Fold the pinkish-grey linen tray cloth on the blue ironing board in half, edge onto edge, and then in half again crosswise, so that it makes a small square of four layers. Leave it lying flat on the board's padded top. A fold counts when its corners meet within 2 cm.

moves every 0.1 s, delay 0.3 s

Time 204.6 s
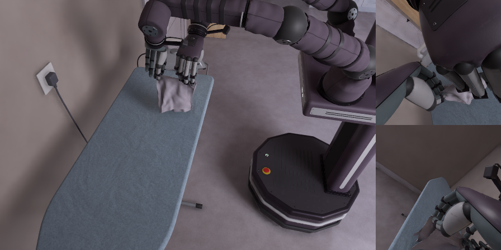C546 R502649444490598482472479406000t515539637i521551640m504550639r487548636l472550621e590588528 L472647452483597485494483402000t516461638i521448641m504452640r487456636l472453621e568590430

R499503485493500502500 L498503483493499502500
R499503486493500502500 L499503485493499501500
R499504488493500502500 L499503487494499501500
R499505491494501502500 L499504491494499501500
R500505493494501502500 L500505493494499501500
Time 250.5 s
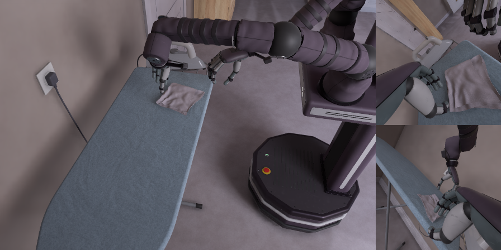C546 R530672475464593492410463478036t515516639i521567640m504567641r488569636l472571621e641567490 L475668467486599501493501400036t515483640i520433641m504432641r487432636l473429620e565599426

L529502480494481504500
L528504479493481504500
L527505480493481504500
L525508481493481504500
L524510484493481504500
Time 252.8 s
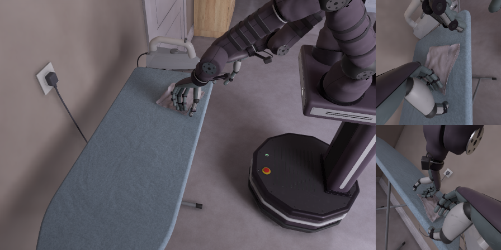C546 R530672475464593492410463478036t515516639i521567640m504567641r488569636l472571621e640568490 L497682447482594470554484417036t515483640i520433641m504432641r487432636l473429620e588566428

Li501499500
L501500498
L501500497
L501500496i500499500
L502500496
L502499496
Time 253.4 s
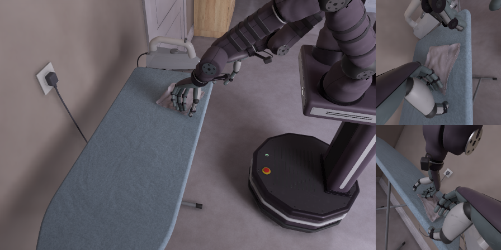C546 R530672475464593492410463478036t515516639i521567640m504567641r488569636l472571621e640568490 L497682447482594470554484417036t515483640i521433640m504432641r487432636l473429620e588567428

L502499496
L501499496
L501499497
L501499497
hold
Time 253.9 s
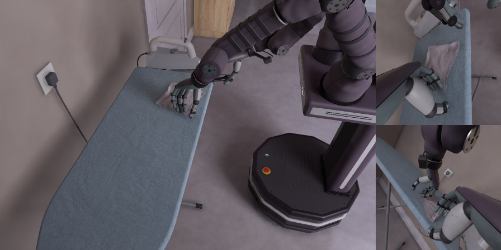C546 R530672475464593492410463478036t515516639i521567640m504567641r488569636l472571621e640568490 L497682445482594470554484417036t515483640i521432640m504432641r487432636l473429620e588567427

L501499499
Li499500501
hold
hold
hold
hold
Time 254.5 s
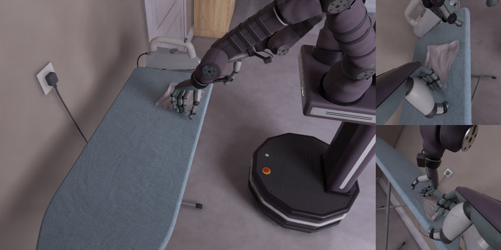C546 R530672475464593492410463478036t515516639i521567640m504567641r488569636l472571621e640568490 L497682444482594470554484417036t515483640i521432641m504432641r487432636l473429620e589567426

L501498501i501500500
L501496501
L501494501
L501491500
L501488500
L500485499
L498482498
L496480496501500499500
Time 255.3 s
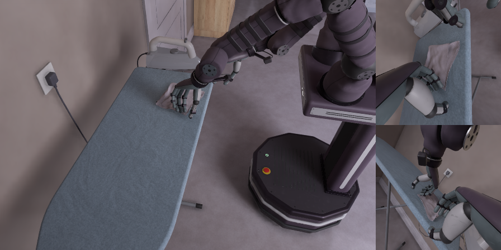C546 R530672475464593492410463478036t515516639i521567640m504567641r488569636l472571621e640568490 L497681444482594470554484417036t515483640i521433641m504432641r487432636l473429620e589567426

L493478492503500498500
L490478489505501497500
L487479485506502496500
L485481482506503496500
L483484480507503496500
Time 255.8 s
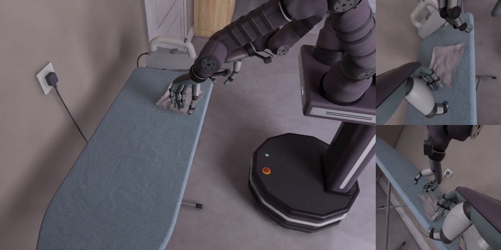C546 R530672475464593492410463478036t515516639i521567640m504567641r488569636l472571621e640568490 L496674443483594471554484417036t515483640i521433641m504432641r487432636l473429620e592566423

L483487479507502496500
L483491480506502496500
L485494482505502496500
L487496485505502497500
L490497487504501498500
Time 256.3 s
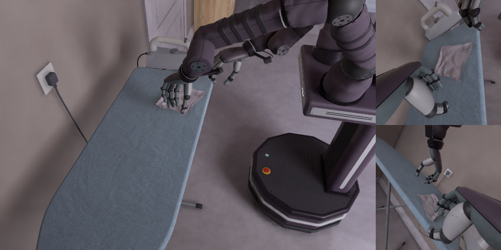C546 R530672475463593492410463478036t515516639i521567640m504567641r488569636l472571621e640567491 L489667435487597480550489414036t515483640i521433641m504432641r487432636l473429620e589571416

L494498492
hold
hold
hold
hold
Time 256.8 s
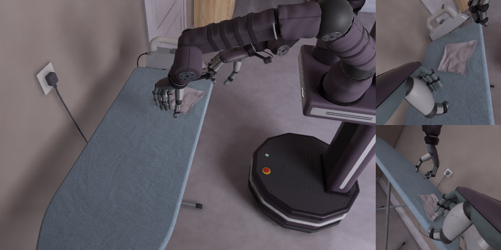C546 R530672475464593492410463478036t515516639i521567640m504567641r488569636l472571621e641567491 L484666429491599487548492413036t515483640i521433641m504432641r487432636l473429620e585578412

L500499503
L499498507499500501500
L497499512498500502500
L495499516497501502500
L493500521496501503500
L491501525495501503500
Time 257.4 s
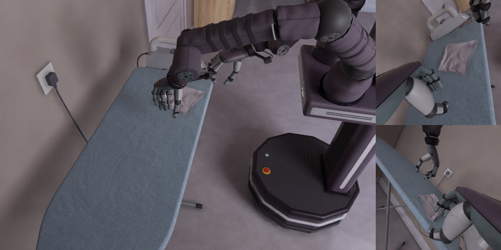C546 R530672475464593492410463478036t515516639i521567640m504567641r488569636l472571621e641567491 L483666430491599486548492413036t515483640i521433641m504432641r487432636l473429620e584578412

L490501529495501504500
L489502531494501505500
L489505532494501505500
L488507532494501506500
L489511532494501506500
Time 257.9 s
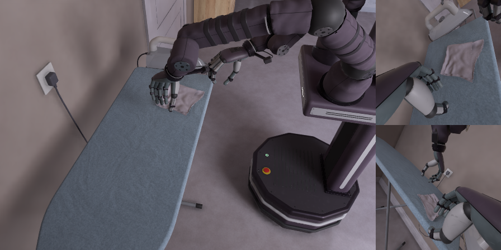C546 R530672475464593492410463478036t515516639i521567640m504567641r488569636l472571621e641567490 L479667439487597481548489413036t515483640i521433641m504432641r487432636l473429620e582578417

L490512530494502506500
L492514526494501505500
L493516522
L495517517
L496517513
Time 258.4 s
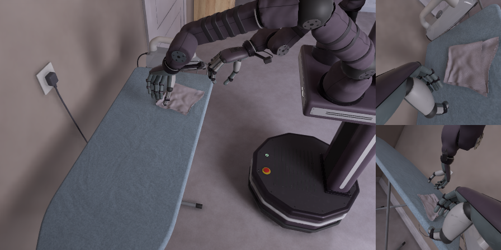C546 R530672475464593492410463478036t515516639i521567640m504567641r488569636l472571621e641568490 L474671451479594473547485413036t515483640i521433641m504432641r487432636l473429620e578577426

L498517509
L499515505
L500512503
L501509502
L501505501
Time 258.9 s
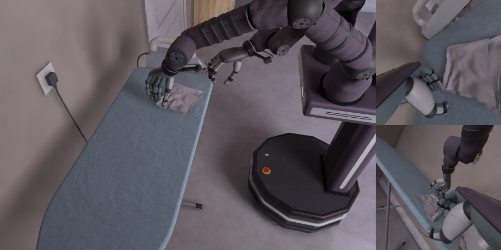C546 R530672475464593492410463478036t515516639i521567640m504567641r488569636l472571621e641568490 L471678457477593470547484413036t515483640i521433641m504432641r487432636l473429620e574580432

hold
hold
hold
hold
L501499501
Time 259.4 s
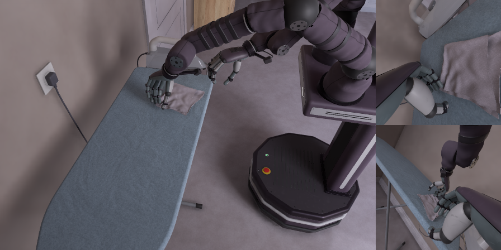C546 R530672475464593492410463478036t515516639i521567640m504567641r488569636l472571621e641568490 L471681457477593470547484413036t515483640i521433641m504432641r487432636l473429620e573582432

L501500501
L501500502
hold
L500499503
hold
L499499503
L499499504
L499499505
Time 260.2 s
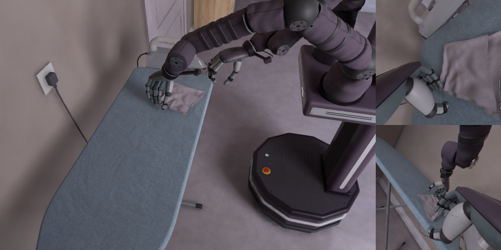C546 R530672475464593492410463478036t515516639i521567640m504567641r488569636l472571621e641568490 L471682457477593470547484413036t515483640i521433641m504432641r487432636l473429620e573582433

L499498505
L499498504
L499498503
L500499503
L500499503
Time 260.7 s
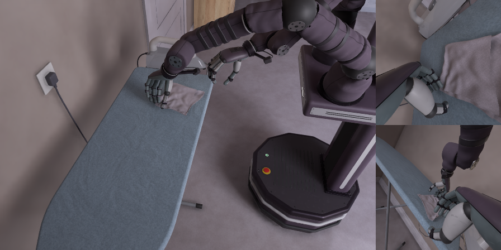C546 R530672475464593492410463478036t515516639i521567640m504567641r488569636l472571621e641568490 L470682458477593470547484413036t515483640i521433641m504432641r487432636l473429620e572582433

hold
hold
hold
L501497500
L501495501
